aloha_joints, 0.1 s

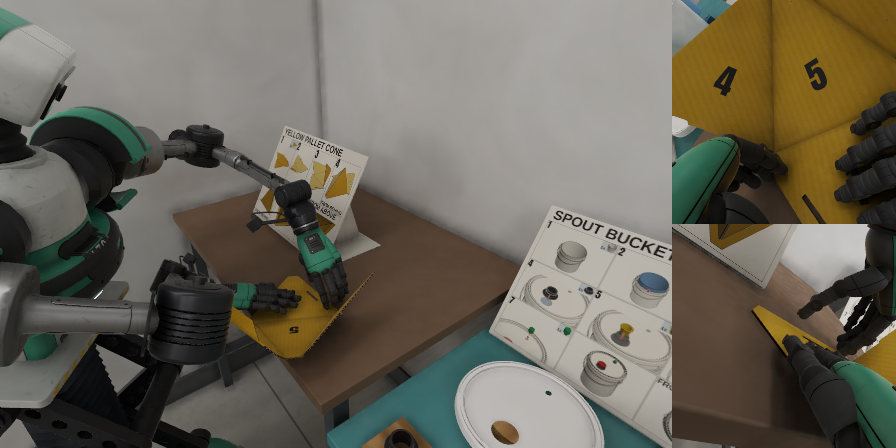R joints 76 -13 -120 101 -165 98 -61, 304 179 779, 30 4 -95, 94 16 30, 30, tips 56 104 74, 27 144 97, 4 154 101, -18 145 97, -40 122 85. L joints 67 68 -76 116 77 -53 -22, 449 196 845, 7 18 -98, -42 90 14, 77, tips 15 -5 126, 21 -95 126, 4 -97 125, -12 -98 122, -28 -98 105. Torso joints 248. Base. Camera 483 -536 1392, 1 89 -46, 100 -4 -4
[1.167, 1.186, -1.323, 2.023, 1.340, -0.916, -0.379, 0.80, 0.015, -0.005, 0.126, 0.021, -0.095, 0.126, 0.004, -0.097, 0.125, -0.012, -0.098, 0.122, -0.028, -0.098, 0.105, 1.318, -0.227, -2.095, 1.759, -2.881, 1.705, -1.067, 0.31, 0.056, 0.104, 0.074, 0.027, 0.144, 0.097, 0.004, 0.154, 0.101, -0.018, 0.145, 0.097, -0.040, 0.122, 0.085, 0.248, 0.000, 0.000, 0.000]

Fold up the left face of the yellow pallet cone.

[1.161, 1.177, -1.325, 1.989, 1.329, -0.909, -0.363, 0.57, 0.016, -0.011, 0.125, 0.020, -0.091, 0.126, 0.004, -0.094, 0.126, -0.012, -0.098, 0.122, -0.028, -0.098, 0.106, 1.328, -0.202, -2.079, 1.751, -2.854, 1.660, -1.088, 0.28, 0.056, 0.105, 0.074, 0.028, 0.147, 0.090, 0.005, 0.146, 0.109, -0.018, 0.145, 0.097, -0.040, 0.122, 0.085, 0.247, 0.000, 0.000, 0.000]
